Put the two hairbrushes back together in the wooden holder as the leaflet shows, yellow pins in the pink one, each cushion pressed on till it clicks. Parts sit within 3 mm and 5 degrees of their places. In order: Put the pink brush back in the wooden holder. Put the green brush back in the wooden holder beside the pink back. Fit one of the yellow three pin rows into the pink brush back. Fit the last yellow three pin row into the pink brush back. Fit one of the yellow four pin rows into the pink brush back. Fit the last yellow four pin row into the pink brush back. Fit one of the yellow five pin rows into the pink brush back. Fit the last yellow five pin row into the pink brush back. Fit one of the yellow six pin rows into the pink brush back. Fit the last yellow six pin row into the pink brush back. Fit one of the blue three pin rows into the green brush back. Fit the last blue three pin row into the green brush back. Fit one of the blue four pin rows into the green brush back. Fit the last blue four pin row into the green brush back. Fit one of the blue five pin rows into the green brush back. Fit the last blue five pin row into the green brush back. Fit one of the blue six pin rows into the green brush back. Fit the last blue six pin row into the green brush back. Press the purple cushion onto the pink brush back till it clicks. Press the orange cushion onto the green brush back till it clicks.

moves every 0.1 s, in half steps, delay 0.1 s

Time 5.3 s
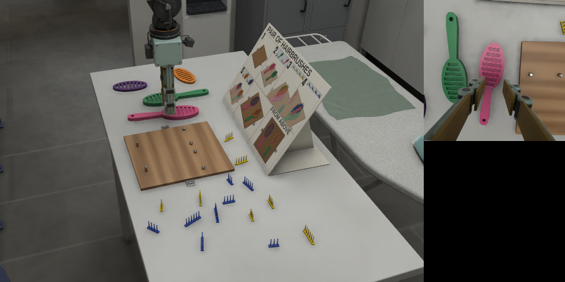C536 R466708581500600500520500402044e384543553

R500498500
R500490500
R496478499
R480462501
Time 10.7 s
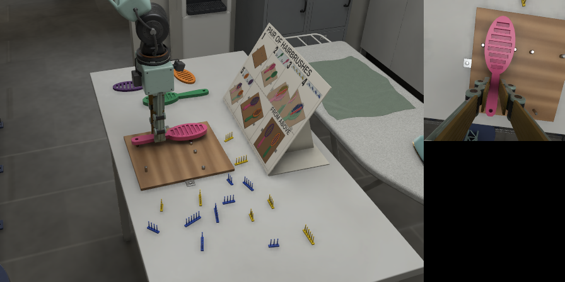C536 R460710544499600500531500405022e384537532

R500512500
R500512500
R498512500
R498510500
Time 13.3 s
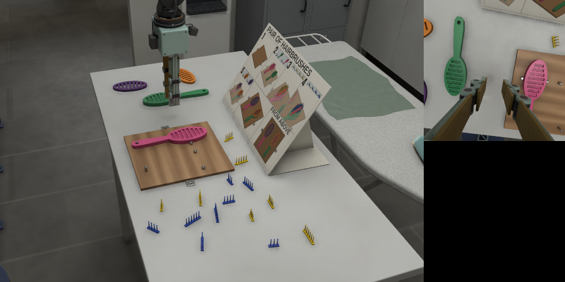C536 R470699585499600499532499405041e383543556

R526504601
R527506596504498499500
R525516589
R517530566
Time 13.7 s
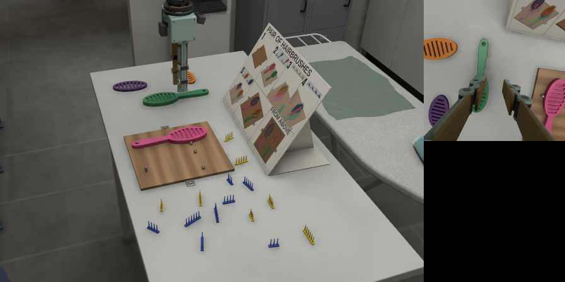C536 R476700606499600498532499405042e386553568

R511540543
R505538519
R504524507
R500512500
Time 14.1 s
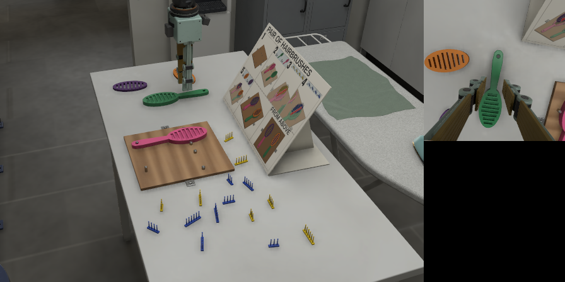C536 R478707614499600499532499405042e389559572

hold
hold
R500498500
R500502500
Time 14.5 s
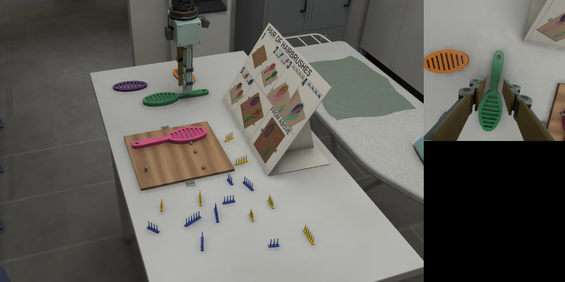C536 R478708614500600500532500405042e389558572

R502508500
R504518499500502500500
R504528499
R502530500
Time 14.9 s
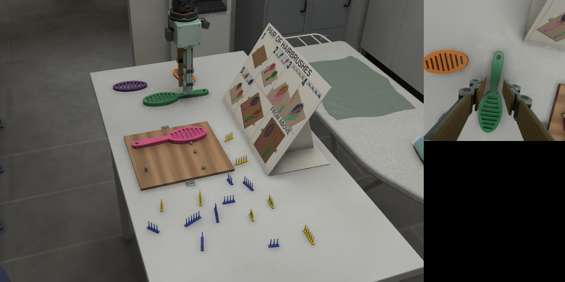C536 R478710614499600500531500405042e390561572

R502522500
R500516500
hold
hold
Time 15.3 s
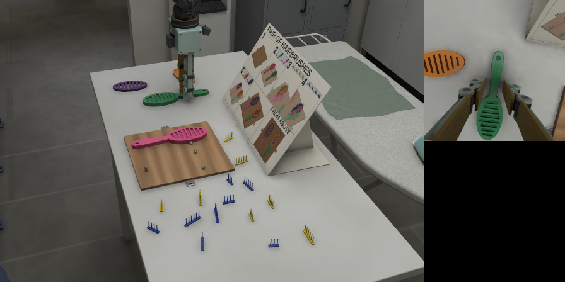C536 R478715614500600500531500405042e391563573

hold
R500500500500500500460
R500502500500500500460
R500500500500500500460
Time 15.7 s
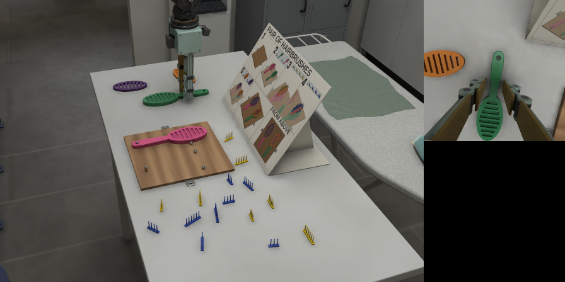C536 R478715614500600500531500405039e391563573

R500500500500500500467
hold
hold
hold
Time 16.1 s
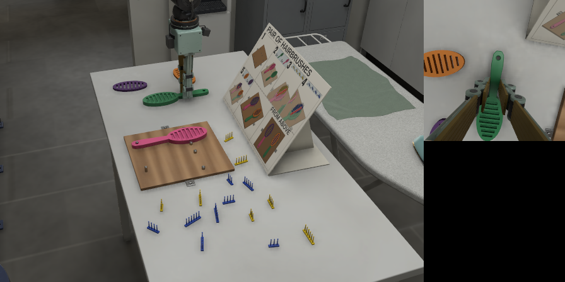C536 R478715614500600500531500405022e391563573

hold
R500484500
R500468498
R497452488
R499450480500504500500
R498460469500518502500
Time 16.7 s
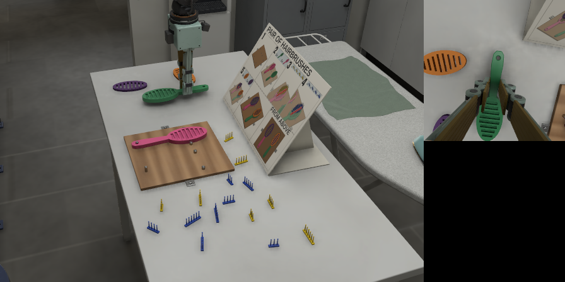C536 R478708613501600500531500405022e388557570

R497476466500530502500
R498490461499536502500
R496494460498538500500
R496500460498538500500
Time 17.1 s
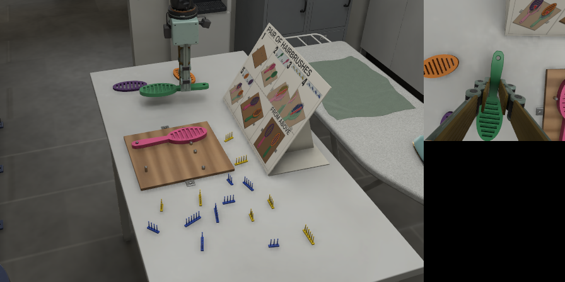C536 R478703605500600500509500400022e387553565

R496498460498538500500
R496498460499538502500
R496498460500538502500
R496500460500538500500
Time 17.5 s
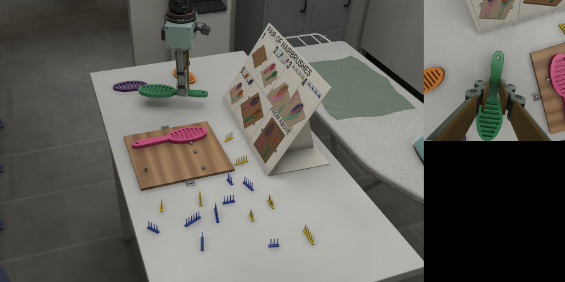C536 R477703596500600500481500402022e387550560

R496500460498538500500
R496500460498538500500
R496500460499538502500
R496498460500538502500
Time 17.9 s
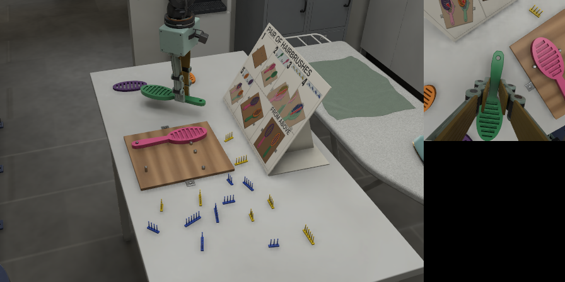C536 R476703588500600500454500411022e387547555

R498498459500538500500
R496500460498538500500
R496500460498538500500
R496500460499538502500
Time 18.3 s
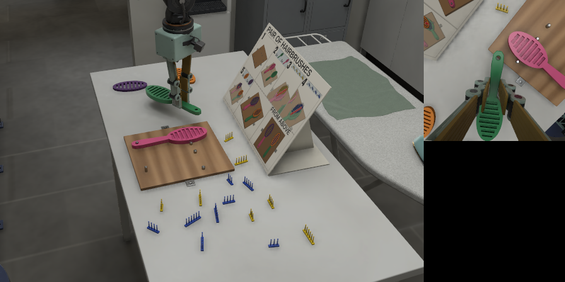C536 R475703579500600500430500428022e387545551

R496498460500538502500
R496498462500538500500
R496498460498538500500
R496500460498538500500
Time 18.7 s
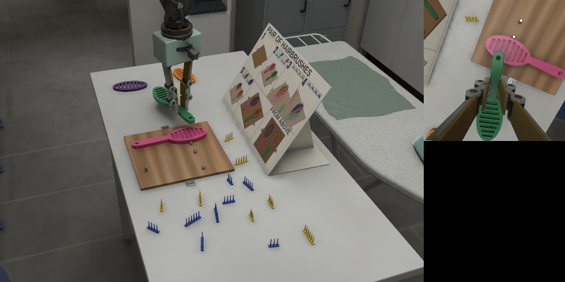C536 R475703571500600500413500451022e387543546

R496500460500538500500
R496500460500538500500
R496498460500538500500
R496500460499538502500
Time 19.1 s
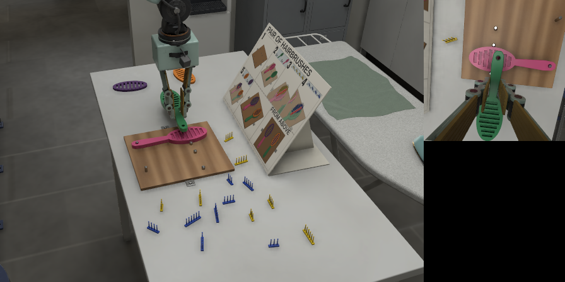C536 R474703562501600500402501478022e386541541

R496500460499538502500
R498500459498538500500
R496500460500538500500
R496498460500538500500
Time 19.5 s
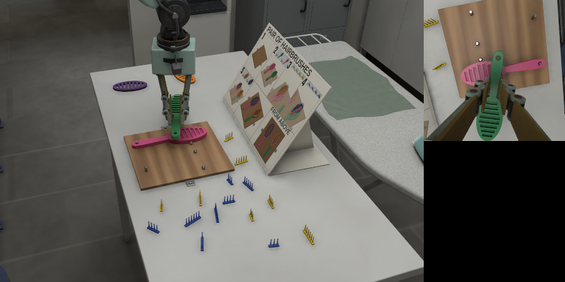C536 R473703553500600500400500507022e386540536

R496498460500538500500
R496498460500538500500
R496500460500538500500
R496500460498538500500
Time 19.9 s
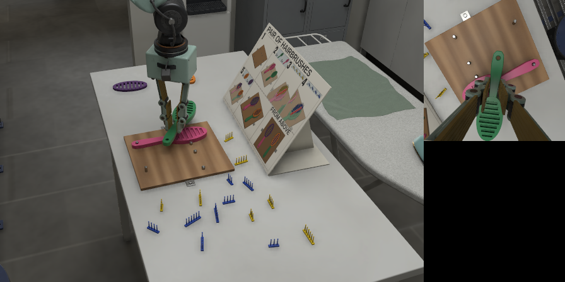C536 R472703545500600501406500535022e386539531

R496500460498538500500
R496498460500538500500
R496500460500538500500
R496500460500538500500
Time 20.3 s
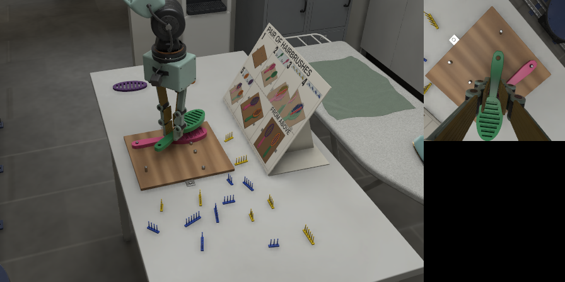C536 R472703536500600500420500560022e386538526

R496500460498538500500
R496498460498538500500
R496500460500538500500
R496502460500538500500
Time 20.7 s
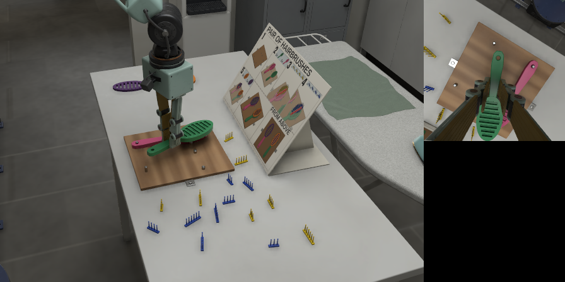C536 R471703528500600500441500580022e385537521

R496502462500538500500
R498504459498534500500
R496508460498526500500
R497516472500514500500
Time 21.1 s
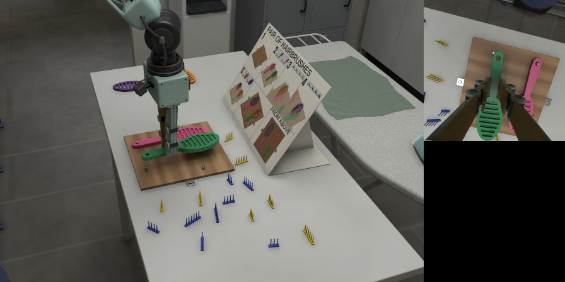C536 R470704519500600500464500593022e386537516

R498516484
R500510492
hold
hold
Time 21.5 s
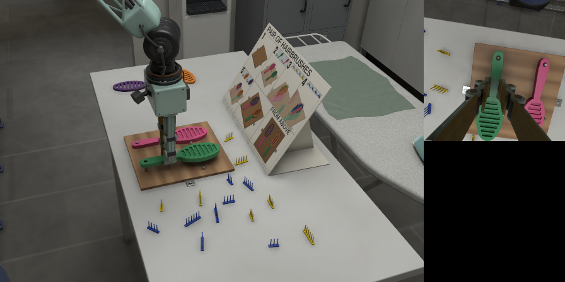C536 R470707516500600500467500595022e387538514

R500500502500502498500
hold
hold
R500502500
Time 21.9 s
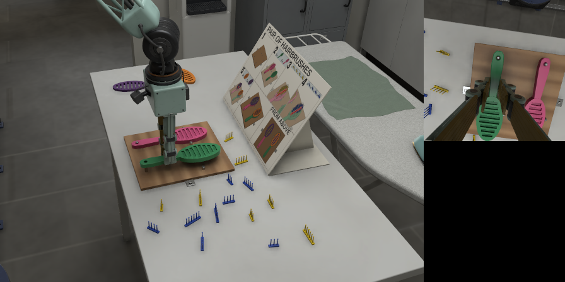C536 R470707516501600500468500595022e386538515

R498508500
R500512500
R500512500
R500512500
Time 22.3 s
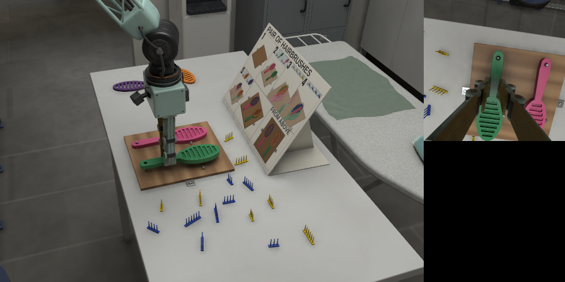C536 R470709516500600500468500595022e387539515

R500512500
R500512500
R500510500
R500510500
